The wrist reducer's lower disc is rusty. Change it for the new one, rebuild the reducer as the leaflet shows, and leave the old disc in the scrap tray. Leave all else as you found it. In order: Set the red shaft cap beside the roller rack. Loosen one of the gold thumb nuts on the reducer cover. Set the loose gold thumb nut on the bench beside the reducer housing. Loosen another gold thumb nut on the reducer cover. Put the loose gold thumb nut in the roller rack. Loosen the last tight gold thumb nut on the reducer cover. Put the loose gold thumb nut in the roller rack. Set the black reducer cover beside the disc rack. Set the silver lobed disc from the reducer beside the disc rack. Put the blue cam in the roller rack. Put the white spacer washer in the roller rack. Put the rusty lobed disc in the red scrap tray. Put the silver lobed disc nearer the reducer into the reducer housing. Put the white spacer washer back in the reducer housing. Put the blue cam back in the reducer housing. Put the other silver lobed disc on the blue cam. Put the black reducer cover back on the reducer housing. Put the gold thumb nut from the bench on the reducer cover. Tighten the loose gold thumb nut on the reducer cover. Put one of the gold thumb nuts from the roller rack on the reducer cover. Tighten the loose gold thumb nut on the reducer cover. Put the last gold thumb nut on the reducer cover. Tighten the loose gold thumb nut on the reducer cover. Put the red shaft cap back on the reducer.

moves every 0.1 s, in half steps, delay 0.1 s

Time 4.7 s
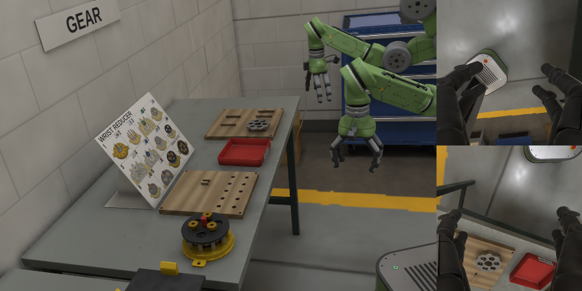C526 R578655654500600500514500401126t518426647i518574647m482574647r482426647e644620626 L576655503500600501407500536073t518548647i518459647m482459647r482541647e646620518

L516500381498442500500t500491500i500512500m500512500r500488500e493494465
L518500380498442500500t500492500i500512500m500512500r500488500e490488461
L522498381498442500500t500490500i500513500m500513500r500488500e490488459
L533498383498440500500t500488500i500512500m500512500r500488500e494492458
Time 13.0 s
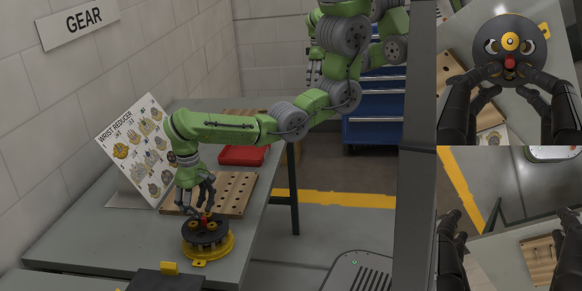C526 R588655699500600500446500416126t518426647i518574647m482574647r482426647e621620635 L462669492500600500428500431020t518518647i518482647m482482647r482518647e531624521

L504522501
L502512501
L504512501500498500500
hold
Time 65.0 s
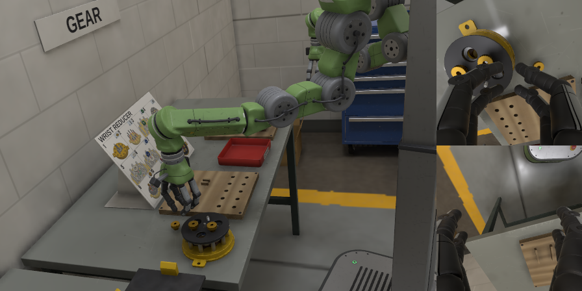C526 R588655699500600500446500416126t518426647i518574647m482574647r482426647e621620635 L452666495499600500428499569015t518516646i518484647m482485647r482516646e525610521

L525502472500598500500
Re500502500 L522508475500588500500e512482493
L517512478500572500500
L512510489498540499500
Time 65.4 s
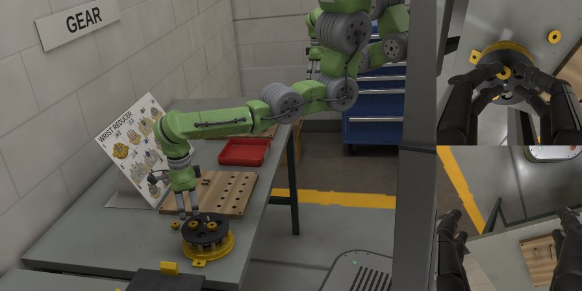C526 R588655699500600500446500416126t518426647i518574647m482574647r482426647e621620635 L457667488500600501499499600015t518516646i518484647m482485647r482516646e528606518

hold
L502498501499502502500
hold
hold
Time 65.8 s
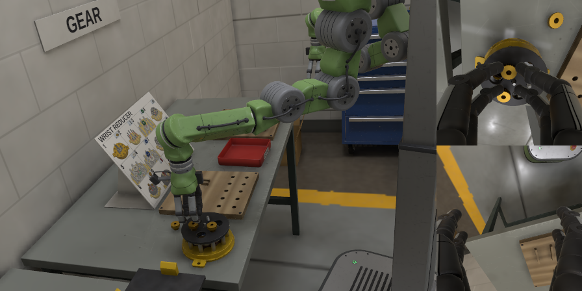C526 R588655699500600500446500416126t518426647i518574647m482574647r482426647e621620635 L457669487499600500511500599015t518516646i518484647m482485647r482516646e528607518

L504514499500502500500e498516499
L504530499499504498500
L502528501
L500520500
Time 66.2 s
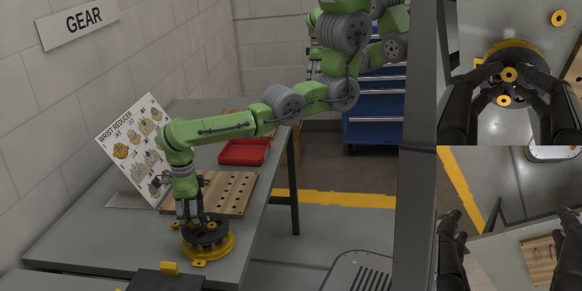C526 R588655699500600500446500416126t518426647i518574647m482574647r482426647e621620635 L458672487500600500513500599015t518516646i518484647m482485647r482516646e528609518

L504512501
hold
hold
hold
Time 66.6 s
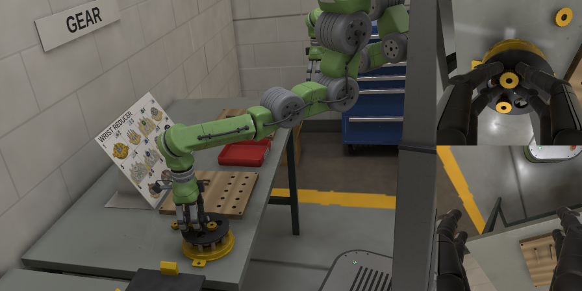C526 R588655699500600500446500416126t518426647i518574647m482574647r482426647e621620635 L458675487501600500513500599015t518516646i518484647m482485647r482516646e528611518

Lt500498500i500503500m500503500r500498500
L500498500t500495500i500505500m500505500r500495500
Li500506500m500505500
Lt500495500i500506500m500505500r500495500
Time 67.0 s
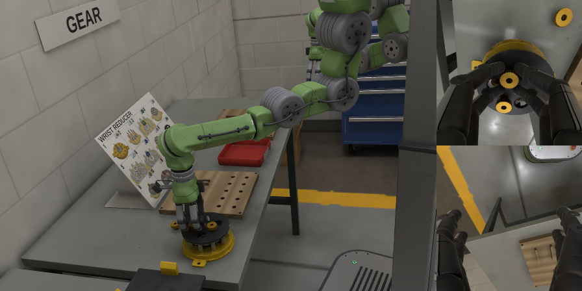C526 R588655699500600500446500416126t518426647i518574647m482574647r482426647e621620635 L457675487500600500513500599008t518512646i518488647m482488647r482513647e528610518

Lt500495500i500506500m500505500r500495500
L504498501501492502500t500495500i500506500m500503500r500495500
L504498501501452502500t500495500m500500499r500495500
L504498501500408500500t500499499i500503498m500503498r500498499
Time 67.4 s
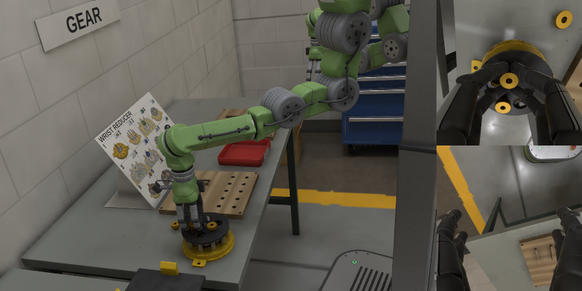C526 R588655699500600500446500416126t518426647i518574647m482574647r482426647e621620635 L457675487499600500497500600000t518508647i518493648m482490647r482508647e528611518

L502498499501388498500t500494497i500510495m500511496r500492496
L502498499500386500500t500489495i500516492m500517493r500486493
L504498501500386500500t500487494i500519491m500519492r500483492
L504496501500384500500m500518492
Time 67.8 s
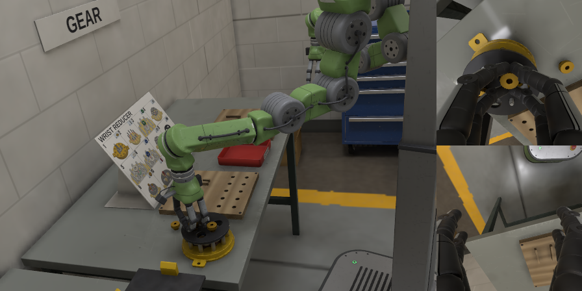C526 R588655699500600500446500416126t518426647i518574647m482574647r482426647e621620635 L457675487500600500422500563000t519506646i518494646m482494646r482506646e528615518

L502496501500384500500
L502496501500386500500
L502496501500386500500
L502496501500386500500
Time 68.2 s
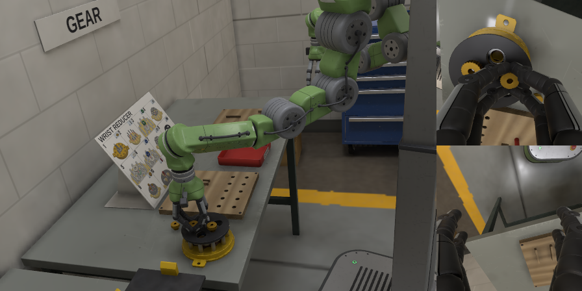C526 R588655699500600500446500416126t518426647i518574647m482574647r482426647e621620635 L458675487500600500402500480000t519506646i518495646m482494646r482506646e528619518

L502496501500386500500
L502496501500386500500
L502496501500386500500
L502496499500384500500
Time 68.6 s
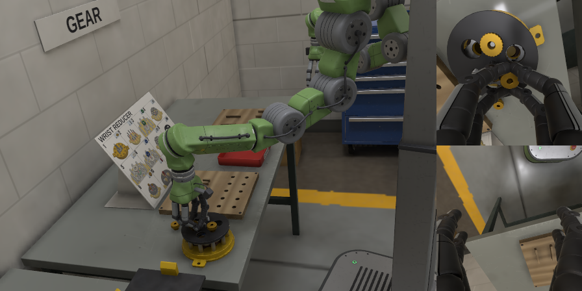C526 R588655699500600500446500416126t518426647i518574647m482574647r482426647e621620635 L457675487500600500443500418000t519506646i518495646m482494646r482506646e528622518

L502496499500384500500
L502496499500386500500
L502496499500386500500
L502496499500384500500
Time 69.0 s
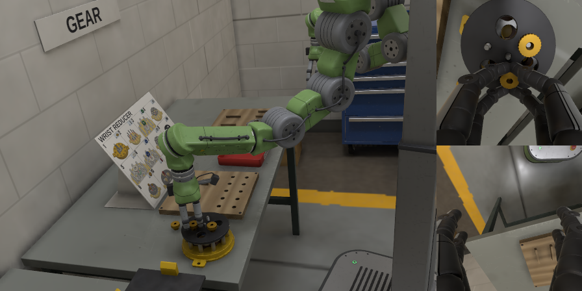C526 R588655699500600500446500416126t518426647i518574647m482574647r482426647e621620635 L457675487500600500537500407000t519506646i518495647m482494646r482506646e527626518

L504496499500384500500
L504496501500386500500
L504496501502386501500
L504496499502386501500
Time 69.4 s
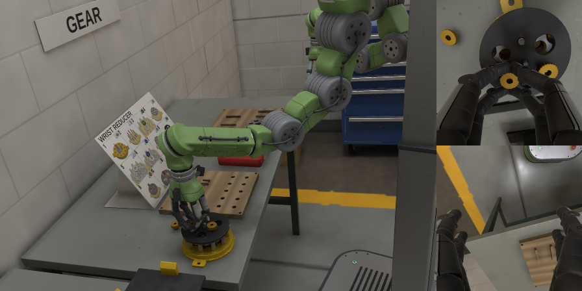C526 R588655699500600500446500416126t518426647i518574647m482574647r482426647e621620635 L457675487500600500595500470000t519506646i518495647m482494646r482506646e527628518

L504496499500386500500
L504496501500386500500
L504496501500386500500
L504496501500392500500
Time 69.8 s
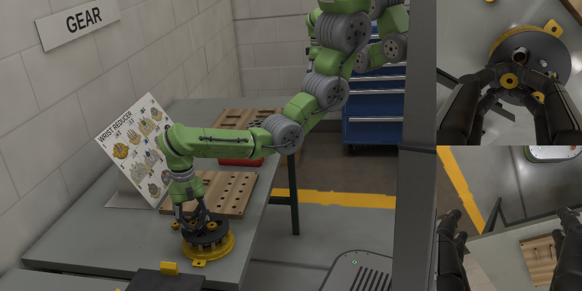C526 R588655699500600500446500416126t518426647i518574647m482574647r482426647e621620635 L457675487500600500590500544000t519506646i518495647m482494646r482506646e526630517

L504496501500434500500
L504498501500478500500
Lt499490496i500515493m500514494r500487494
L504496501t499491496i500513494m500512494r500489495
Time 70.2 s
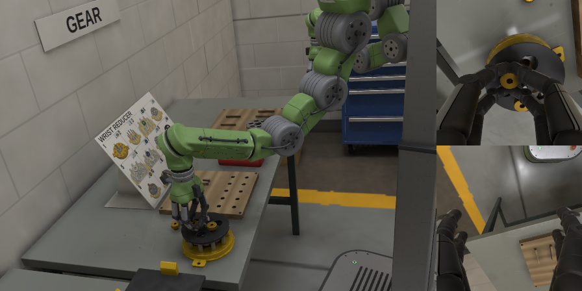C526 R588655699500600500446500416126t518426647i518574647m482574647r482426647e621620635 L457675487500600500565500576000t519506646i518495647m482494646r482506646e526631517

Lt499492496i500512494m500511494r500490495
L504496501t499496497i500507496m500507496r500494497
L504494501500508500500t499503499i500498498m500498499r500502499
L504486501500548500500t499508500i500491500m500492500r500508500
L504480501499592502500t499508500i500491500m500491500r500509500
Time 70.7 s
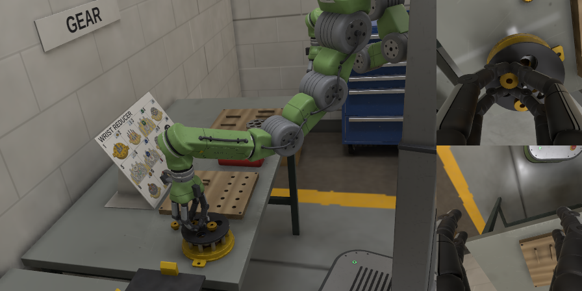C526 R588655699500600500446500416126t518426647i518574647m482574647r482426647e621620635 L457675487500600500567500575000t519507646i518494646m482493646r482507646e526631517

L504482501499612502500t500508501i500492501m500492501r500508501
L504492501500616500500t500503501i500496501r500504501
L502500501501616498500i500499500m500499500r500501500
L500500500500616500500t500499500r500499500
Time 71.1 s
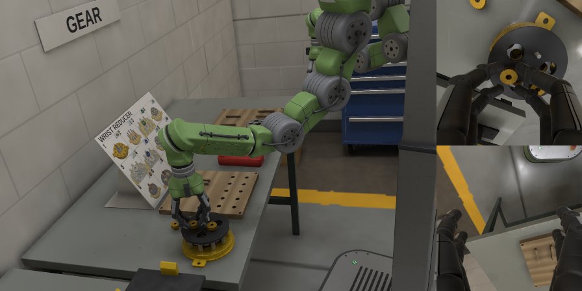C526 R589655699500600500446500416126t518426647i518574647m482574647r482426647e621620635 L458672487500600500600500495016t518516647i518484647m482484647r482516647e526628517

L502498501500616500500m500501500
L504498499500616500500
L504498501500616500500
L504498501500616500500
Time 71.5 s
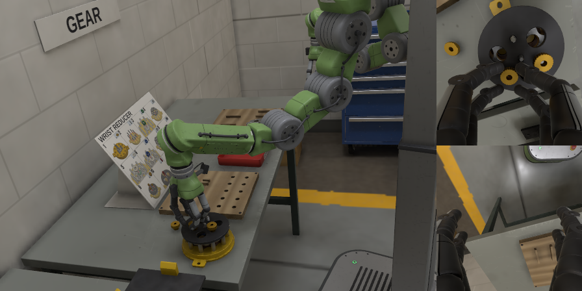C526 R588655699500600500446500416126t518426647i518574647m482574647r482426647e621620635 L457672487500600500559500419015t518515647i518485647m482485647r482515647e527626517

L502498501499616502500
L502498501499616502500
L502498501500616500500
L502496501500614500500
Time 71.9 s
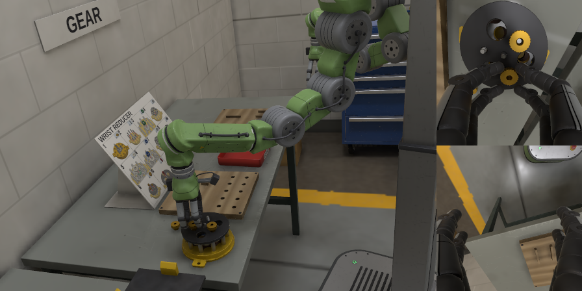C526 R588655699500600500446500416126t518426647i518574647m482574647r482426647e621620635 L457672487500600501474500404015t518515647i518485647m482485647r482515647e527623518

L502498501499614502500
L504498501499616502500
L504496499498616501500
L502496501500616500500
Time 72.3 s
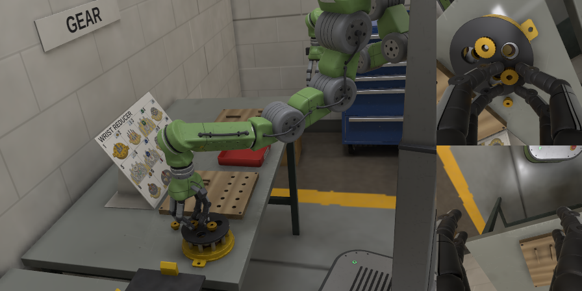C526 R588655699500600500446500416126t518426647i518574647m482574647r482426647e621620635 L457672487500600500409500459015t518515647i518485647m482485647r482515647e528620518

L502498501500616500500
L502498501499616502500
L504498501499616502500
L502498499500616500500
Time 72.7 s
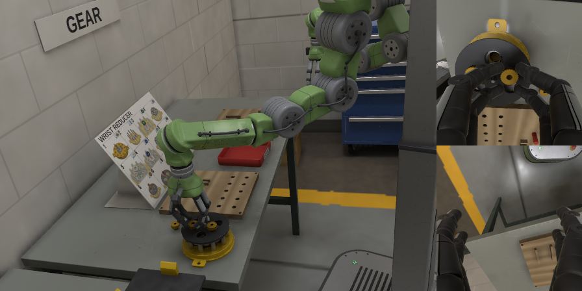C526 R588655699500600500446500416126t518426647i518574647m482574647r482426647e621620635 L457672487500600500406500535015t518515647i518485647m482485647r482515647e528617518

L502498501500616500500
L502500501499616502500
L504508501499616502500
L504514501500606500500
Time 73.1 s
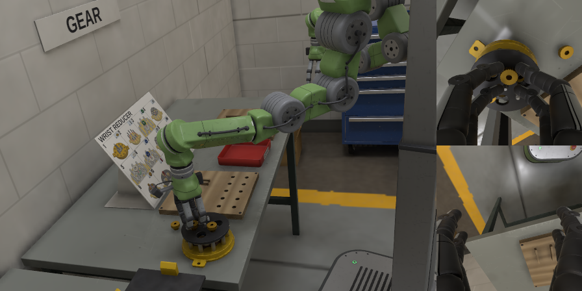C526 R588655699500600500446500416126t518426647i518574647m482574647r482426647e621620635 L457673487500600500479500598015t518515647i518485647m482485647r482515647e528613518

L502510501500566500500
hold
hold
L504496499500500500500
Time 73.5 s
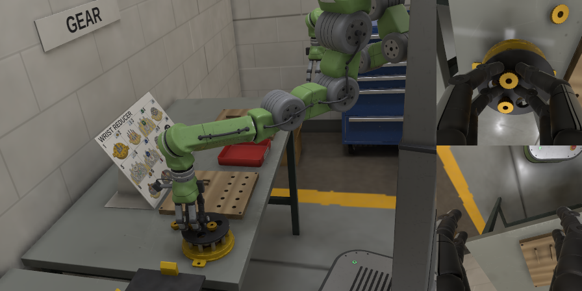C526 R588655699500600500446500416126t518426647i518574647m482574647r482426647e621620635 L457675487500600500519500598015t518515647i518485647m482485647r482515647e528613518

hold
L502498501
hold
Lt500497500i500503500m500503500r500497500
